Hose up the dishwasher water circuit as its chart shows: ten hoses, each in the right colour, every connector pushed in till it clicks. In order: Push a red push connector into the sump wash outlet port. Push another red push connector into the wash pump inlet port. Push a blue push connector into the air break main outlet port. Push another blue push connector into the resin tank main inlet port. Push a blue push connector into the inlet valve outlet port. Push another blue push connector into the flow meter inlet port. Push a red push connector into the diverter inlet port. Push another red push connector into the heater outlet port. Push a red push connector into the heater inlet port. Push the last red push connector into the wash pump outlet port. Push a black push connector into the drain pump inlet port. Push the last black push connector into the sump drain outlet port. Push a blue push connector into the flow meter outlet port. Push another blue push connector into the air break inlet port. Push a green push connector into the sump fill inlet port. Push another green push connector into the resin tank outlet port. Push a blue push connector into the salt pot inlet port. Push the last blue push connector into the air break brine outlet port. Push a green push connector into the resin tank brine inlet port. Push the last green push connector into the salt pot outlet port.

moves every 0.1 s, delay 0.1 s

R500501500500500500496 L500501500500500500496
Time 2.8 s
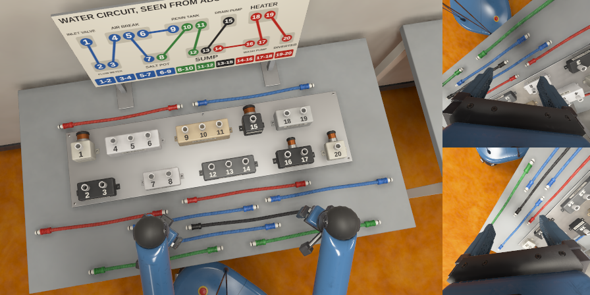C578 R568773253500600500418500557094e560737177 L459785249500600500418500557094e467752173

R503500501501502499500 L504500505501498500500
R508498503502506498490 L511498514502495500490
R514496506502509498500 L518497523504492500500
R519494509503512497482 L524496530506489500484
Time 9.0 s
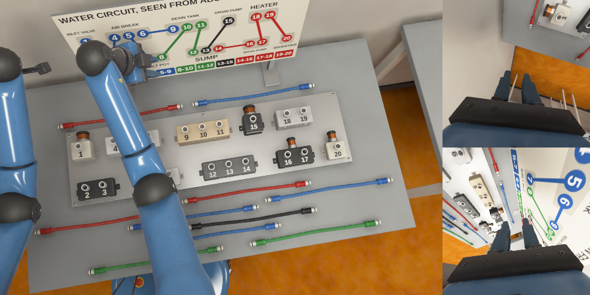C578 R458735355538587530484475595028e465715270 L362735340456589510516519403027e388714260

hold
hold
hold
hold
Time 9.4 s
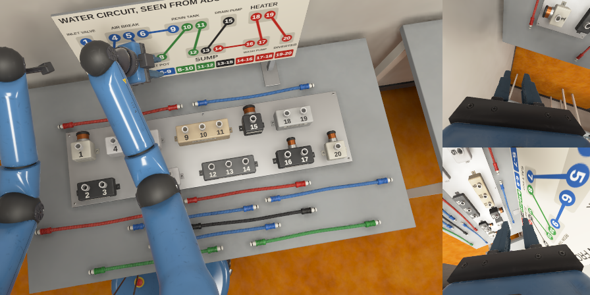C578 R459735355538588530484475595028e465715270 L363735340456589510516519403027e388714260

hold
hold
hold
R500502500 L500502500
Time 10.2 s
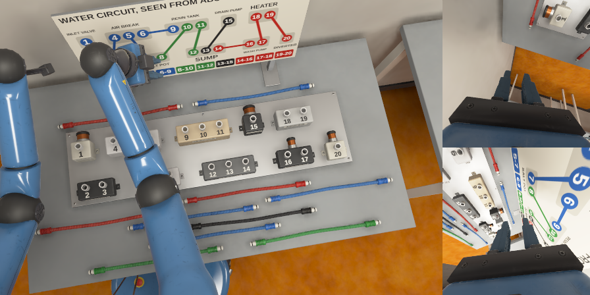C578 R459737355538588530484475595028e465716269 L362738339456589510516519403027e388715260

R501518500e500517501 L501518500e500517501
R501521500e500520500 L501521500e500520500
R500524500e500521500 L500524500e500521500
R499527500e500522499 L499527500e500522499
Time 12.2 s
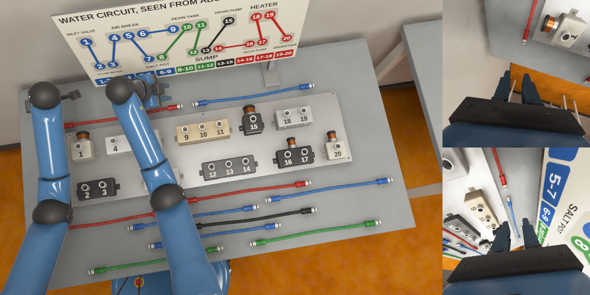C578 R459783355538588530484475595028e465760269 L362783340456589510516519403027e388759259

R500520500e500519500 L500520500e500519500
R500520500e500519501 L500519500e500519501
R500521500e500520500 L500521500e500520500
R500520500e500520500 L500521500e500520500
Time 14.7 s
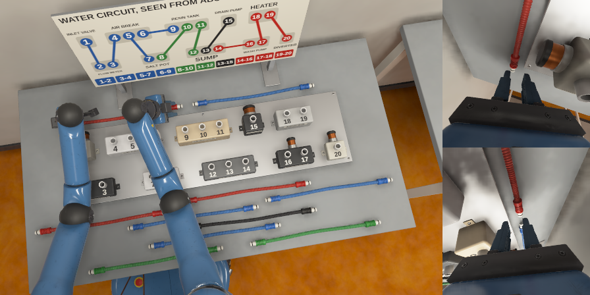C578 R459824355538588530484475595028e465804269 L362824340456589510516519403027e388802260

R495512509493500499500 L498512509492500499500
R495519510493500499500 L497519509492500499500
R497521507495500500500 L499521506495500499500
R499521504 L500521503
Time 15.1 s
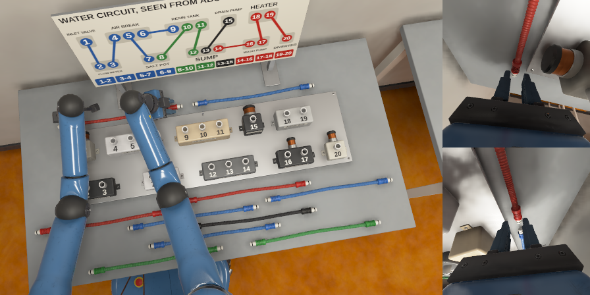C578 R457829359540589521484485597028e463795275 L361829343457590500517508402027e387794265

R500518501 L500517501
R500513501 L500513500
R500507501
R500503500 L500503500
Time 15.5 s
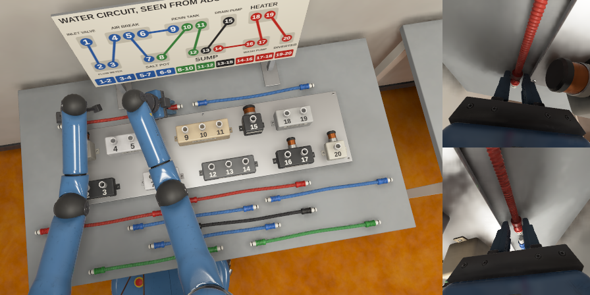C578 R457836360540590519484486598028e463794275 L361836344457590499517506402027e387793265

hold
R500501499500499500472 L500501499500500500474
hold
hold
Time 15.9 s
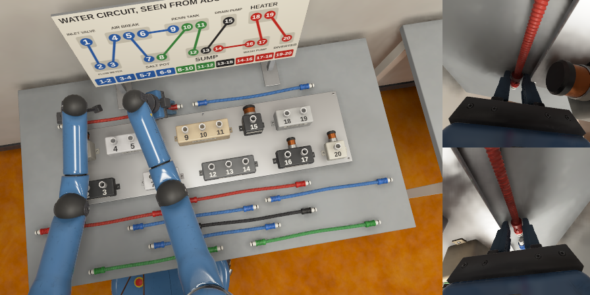C578 R457837360539590520483486598028e464794275 L361837344457590499517506402027e387793265

hold
hold
R500501500
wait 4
R499501500
hold
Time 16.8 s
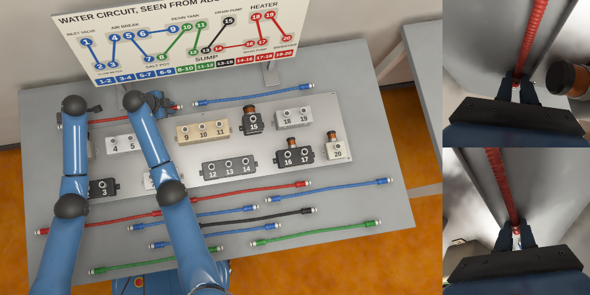C578 R456837360539590520483486598020e464794275 L361837344457590499517506402020e387794265

hold
hold
R500491499501500500500 L501491500501500500500
R500482499503500500500 L501482499503500501500
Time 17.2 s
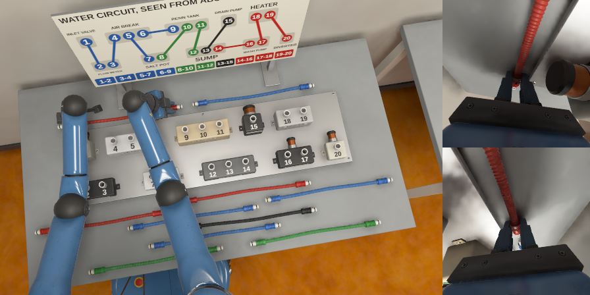C578 R456836360539590520483486598020e463794275 L361836344457590499517506402020e387794265

R499480498507500501500 L501480498507500502500
R500483497511501502500 L501484497511500502500
R500486496512501502500 L501487496512500502500
R500489495511500501500 L501490496511499502500
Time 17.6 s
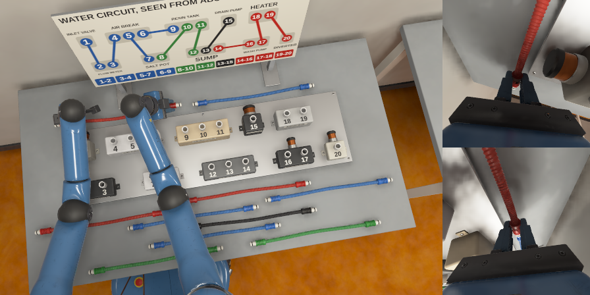C578 R456828359538587531484473595020e464800272 L362828343455589510516519403020e387799262

R500492494509500501500 L501493495509499501500
R501495494506500501500 L502495494506500501500
L501497496
R500500499501500500500
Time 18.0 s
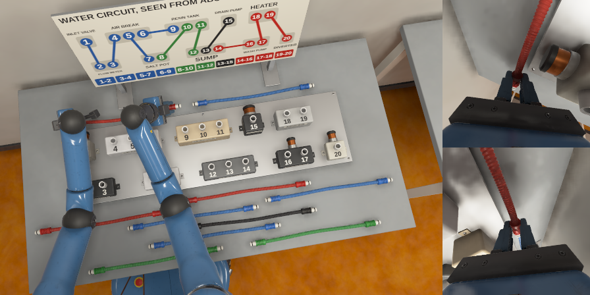C578 R456824357536584541484462591020e465807266 L362825341454586521516531406020e388807256

L500501500
hold
hold
R500499499 L500499500
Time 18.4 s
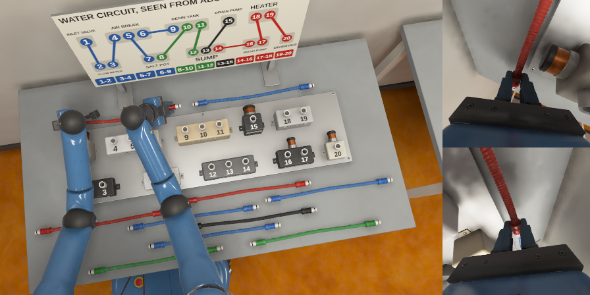C578 R456824357536584541484462591020e465808266 L362825341454586520516531406020e388807256

R500495500e500494500 L500495500e500495500
R500491500e500489500 L500491500e500490499
R500488500e500486500 L500488499e500487499
R500485499e500483500 L500485499e500484499
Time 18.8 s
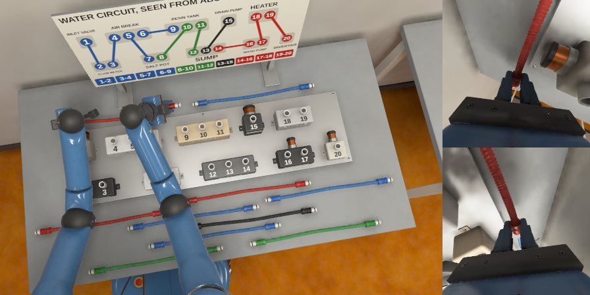C578 R456821357536584541484462591020e465806266 L362821341454586520516531406020e388805256

R500481499e500480500 L500481500e500480500
R500478499e500478501 L500478500e500478501
R500476500e499477502 L500475499e500478501
R500477500e499478502 L500476500e500479501
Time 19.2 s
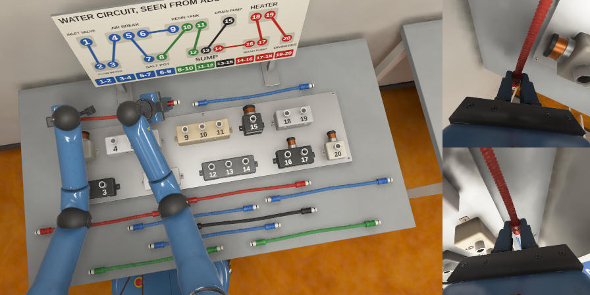C578 R456812357536584541484462591020e465797266 L362812341454586520516531406020e388797256

R500480500e500480501 L500480500e500480500
R500481500e500480500 L500482500e500481500
R500481500e500480500 L500482500e500481500
R500482499e500481500 L501482499e500481499
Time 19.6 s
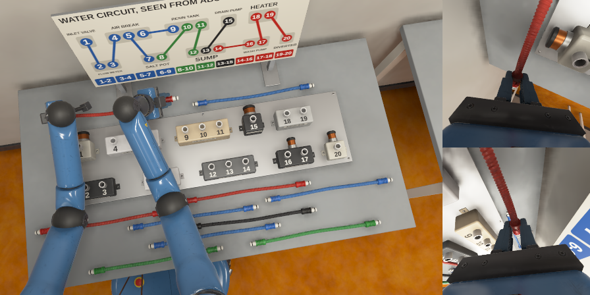C578 R456802357536584541484462591020e465788266 L362803341454586520516531406020e388788257

R500481499e500480500 L501481499e500481499
R500482499e500480500 L500481500e500480500
R500481500e500479500 L500480500e500480500
R500481500e500479500 L500481500e500480500
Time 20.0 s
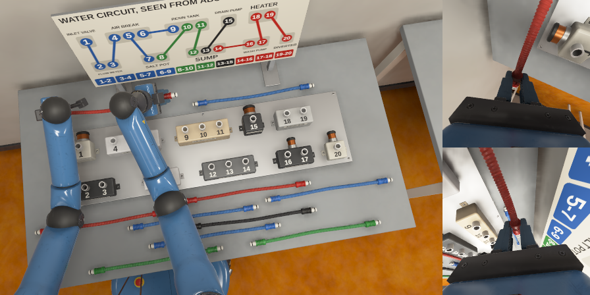C578 R456794357536584541484462591020e465780266 L362794341454586520516531406020e388779257

R500481500e500479500 L500482500e500480499
R500480499e500479500 L500481499e500480500
R500480499e500479500 L500480499e500480500
R500480500e500479501 L500479500e500479500
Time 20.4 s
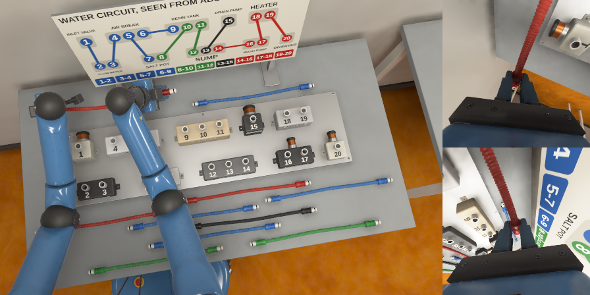C578 R456785357536584541484462591020e465770266 L362785341454586520516531406020e388770257

R500481500e500479501 L500480500e500480500
R500481500e500480500 L500481500e500480500
R500482499e500480500 L500482500e500481499
R500480499e500479500 L500481500e500480500
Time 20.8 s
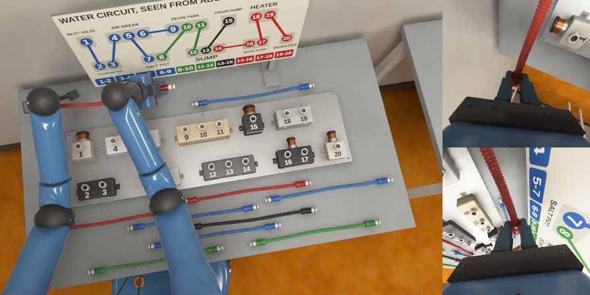C578 R456776357536584541484462591020e465762266 L362776341454586520516531406020e388761257

R500481500e500479500 L501481499e500480499
R500480500e500479501 L501480499e500480500
R500481499e500480500 L500481500e500481500
R500481500e500480500 L500481500e500480500
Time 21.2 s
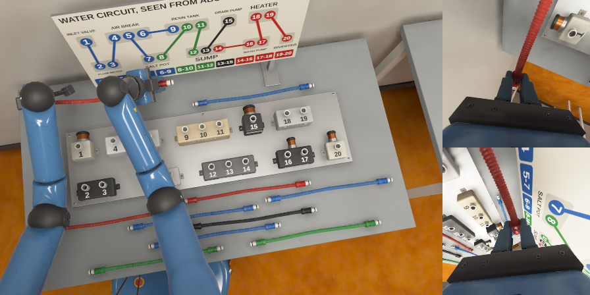C578 R456767357536584541484462591020e465753266 L362767341454586520516531406020e388752257

R500482500e500479500 L500481500e500480500
R500480500e500479501 L500480500e500480500
R500480499e500480500 L500481499e500481500
R500481499e500480500 L500481499e500481500
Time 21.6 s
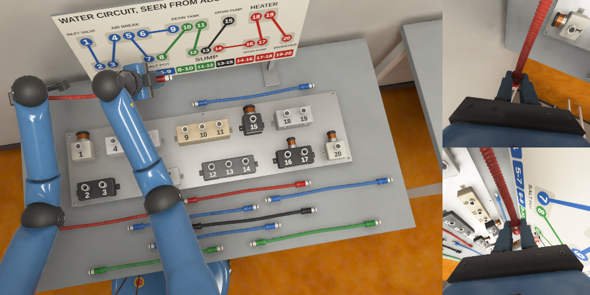C578 R456758357536584541484462591020e465744266 L362758341454586520516531406020e388743257

R500482499e500480500 L500481500e500480500
R500481500e500480500 L500481500e500480500
R500482500e500480500 L500482500e500481499
R500482500e500480500 L500482499e500481499
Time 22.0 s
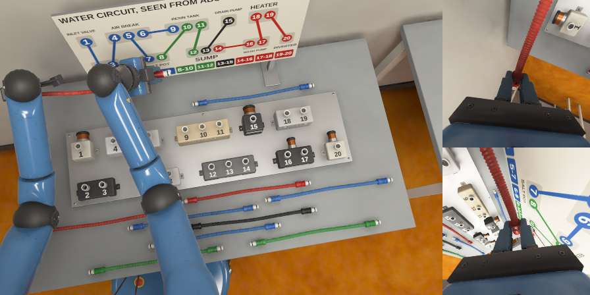C578 R456749357536584541484462591020e465735266 L362749341454586520516531406020e388735257

R500483499e500480500 L500483499e500481499
R500486499e501481499 L501486500e500482498
R500490500e501486499 L501490500e500486499
R500494500e500491500 L500494500e500492499
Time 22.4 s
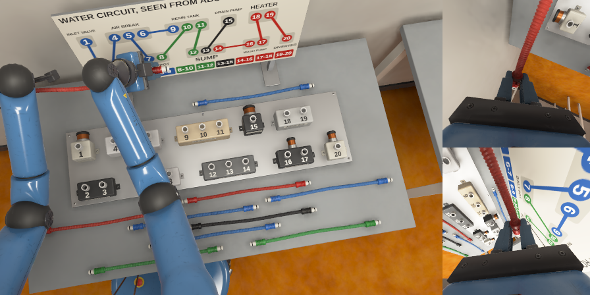C578 R456742357536584541484462591020e465727266 L362742341454586520516531406020e388726256

L500498500
R500499500
L500500500
hold
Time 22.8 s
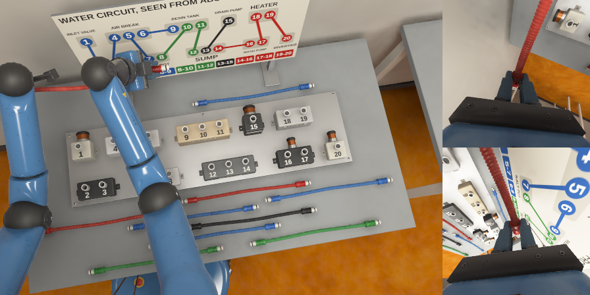C578 R456741357536584541484462591020e465725266 L362742341454586520516531406020e388724256

hold
hold
B500497500
B500491500
B500483500
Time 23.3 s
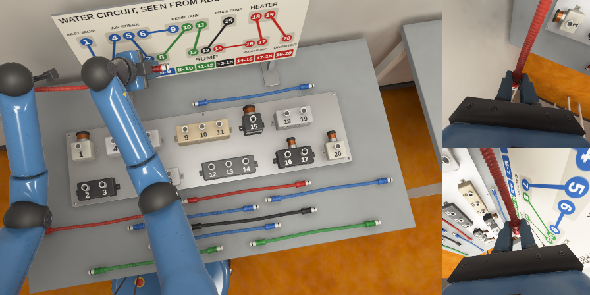C578 R457741357536584541484462591020e465725266 L363741341454586520516531406020e389724256

B500476500
B500469500
B500462500
B500455500
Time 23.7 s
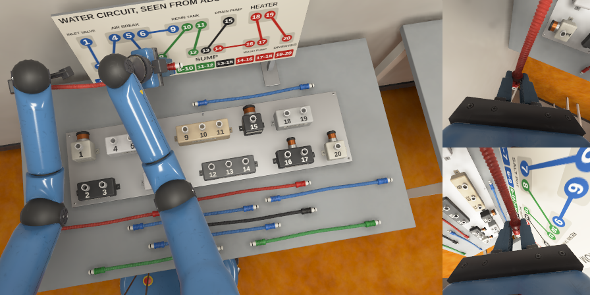C578 R468741359536584541484462591020e475725268 L374741343454586520516531406020e399724258

B500450500
B500446501
B500443501
B500439500
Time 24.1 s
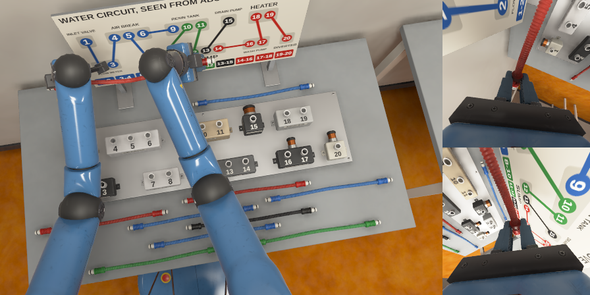C578 R490741362536584541484462591020e496725271 L396741346454586520516531406020e420724261

B500437499
B500435500
B500435500
B500436500
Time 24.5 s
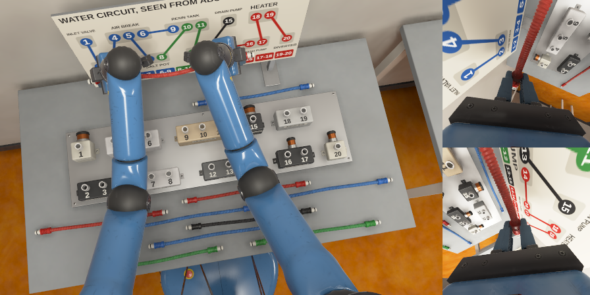C578 R518741367536584541484462591020e524725275 L425741350454586520516531406020e447724265

B500438500
B500440500
B500443500
B500447500
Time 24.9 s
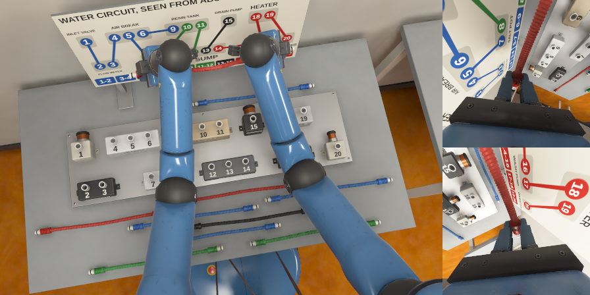C578 R546741371536584541484462591020e551725279 L452741355453586520516531406020e474724269

B500453500
B500458500
B500464500
B500471501
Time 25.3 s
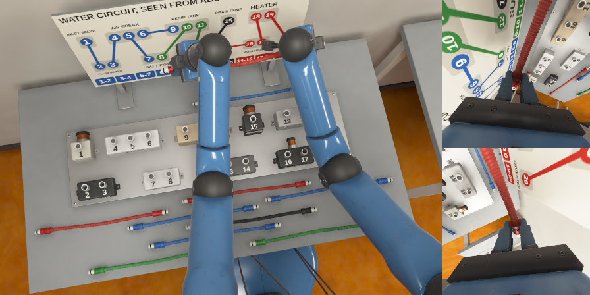C578 R566741374536584541484462591020e572725282 L472741358453586520516531406020e496724273

B500478500
B500485500
B500493500
hold
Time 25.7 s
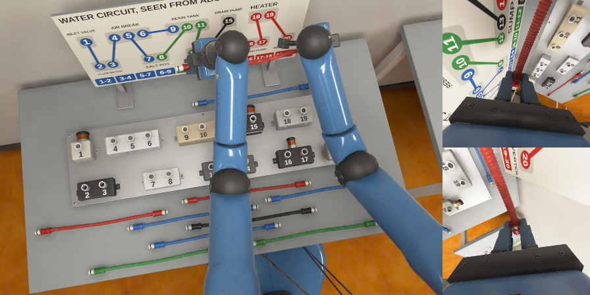C578 R574741375536584541484462591020e582725284 L480741359453586520516531406020e506724274

hold
hold
hold
hold
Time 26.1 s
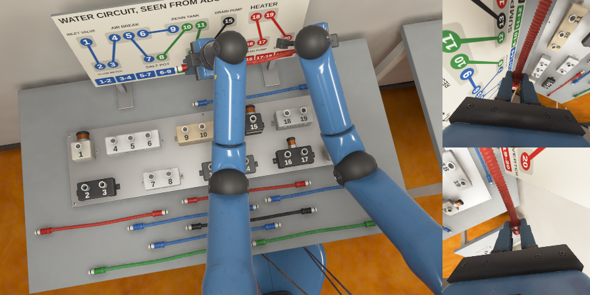C578 R573741375536584541484462591020e582725284 L479741359454586520516531406020e506724274

R501509496499499504500 L505508497500501496500
R498517492497498508500 L508517494501501492500
R496524489496498511500 L510524491501502488500
R495528486496498514500 L512528488501503485500
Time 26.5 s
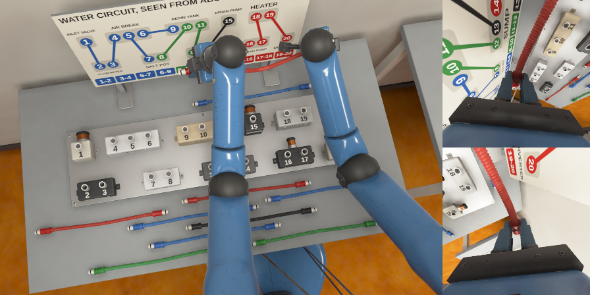C578 R573746373529587539485463592020e584727283 L482746357461589521518530406020e505726272

R495532482495497516500 L514532486501503483500
R495533480494496517500 L516533484501503482500
R495533479494496518500 L517533483501503482500
R496532478494497518500 L518533482501503482500
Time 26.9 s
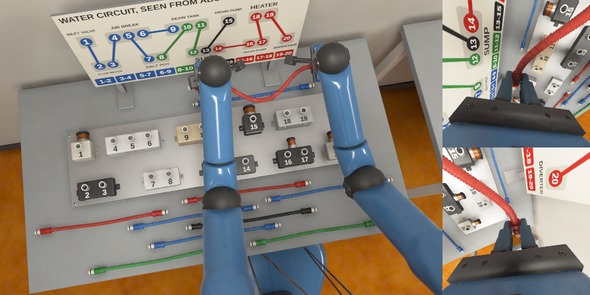C578 R571759365505594533489467594020e591735277 L488760351486596524520526406020e502734265

R496532477493497518500 L518532481501503481500
R495531476493496517500 L518530480501503481500
R494529475494497517500 L518530479501502482500
R494528474494497517500 L518529479501502482500
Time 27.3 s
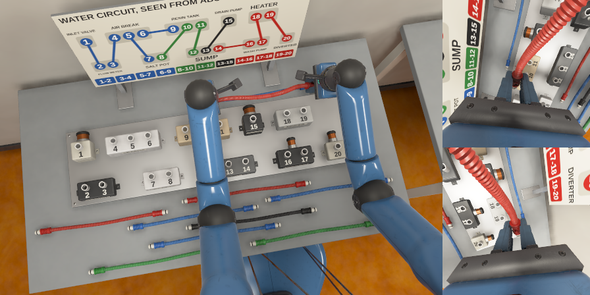C578 R569773355478595524492474596020e599743269 L496773343514596525523522405020e498743254

R495528473494497518500 L519527478501502481500
R496527473494498518500 L519526478501502481500
R496526473494498518500 L519526478501502482500
R495525472494498518500 L519525477501502482500
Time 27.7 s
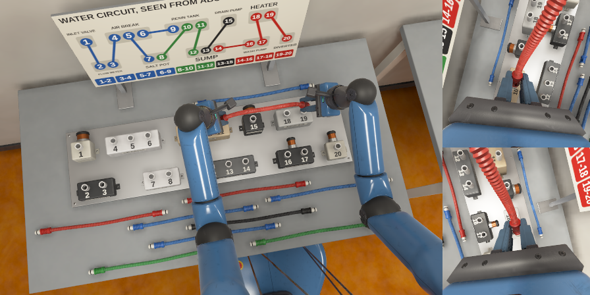C578 R566784343453587514495481598020e605750259 L504785333541588526525516405020e497749243

R495525471495499517500 L519524476501501481500
R495524471495499517500 L519523476501501481500
R494523471494499518500 L519522476502500482500
R494522470494500518500 L519522475501500482500
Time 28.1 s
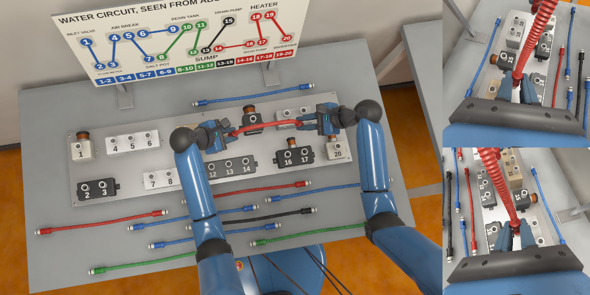C578 R564795331431572507497488599020e609754248 L513795323564572526527510404020e497754232

R495521470494500517500 L520521475501500482500
R495520472494501517500 L519520477501499482500
R495520475495501515500 L516519480500498484500
R496519480496501512500 L512518483500498488500
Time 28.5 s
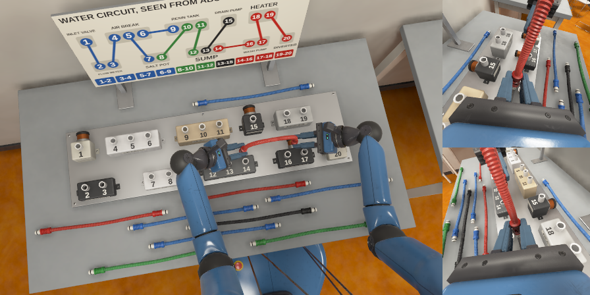C578 R561803318414552502500496600020e611756240 L521804312581552528531503405020e498756223

R498517486497501508500 L508517488500499492500
R499514492498501504500 L505514493500499495500
R499509497 L502508497
hold
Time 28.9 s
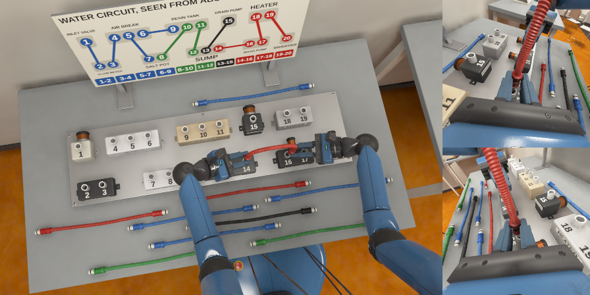C578 R560810313409542501502500600020e612757237 L524810308586543529533500405020e499757220

L500501500
hold
L500501500
R498502500 L498503500
R496504501 L497505500
R497508501 L498507500
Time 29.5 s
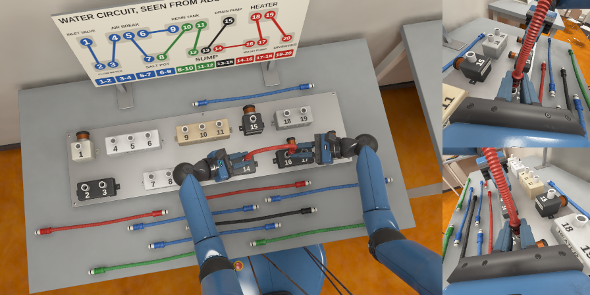C578 R560810313410543501502500600020e612757238 L524810308585543529533500405020e499757220

R499510500501500501500 L499510500
R500510500 L500511500
R500510500 L500510500
R500511500 L500511500
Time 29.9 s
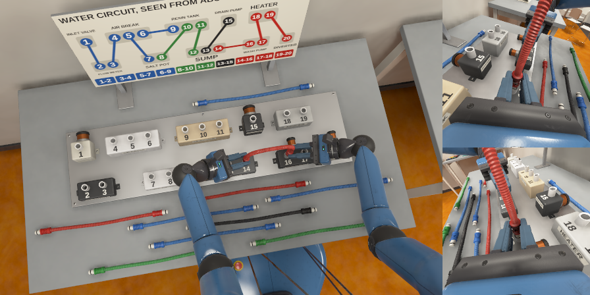C578 R559814313409542502502499600020e612756240 L523814308586543529533500405020e498757222

R500514500 L500513500
R499515500 L501515501
R498515500499500498500 L502514501
R497514500 L502514501
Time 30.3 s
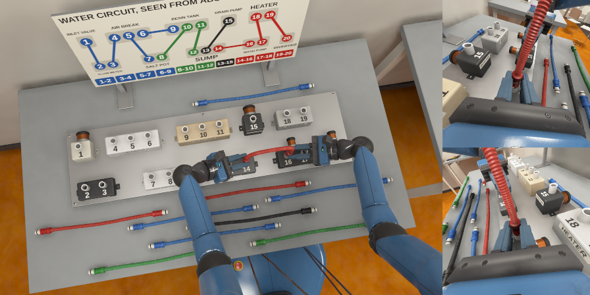C578 R559817313409540502501499600020e612756243 L524817308586542530533500405020e497756224

R497511500 L502510501
R498509500 L501507501
R499505500 L501504501
R500502500 L500501501
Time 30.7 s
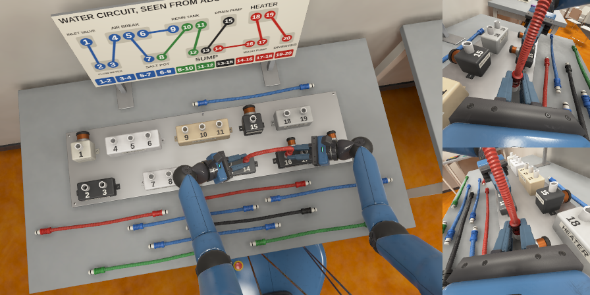C578 R559818313409540502502499600020e612755243 L524818308586541530533501406020e497756225

R500500500 L500499500
hold
hold
R500500500500500500510 L499499500500500500510
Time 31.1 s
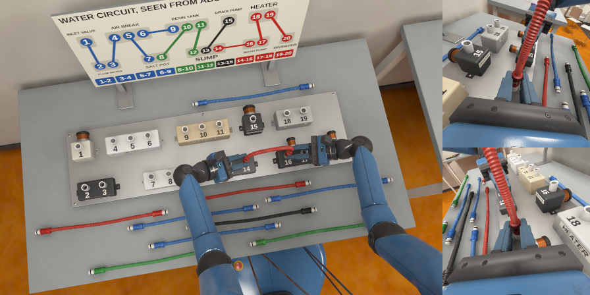C578 R559818313409542501501500600020e612756242 L524818308585543529533500405020e498756223

R500500500500500500509 L499499500500500500509
hold
hold
hold
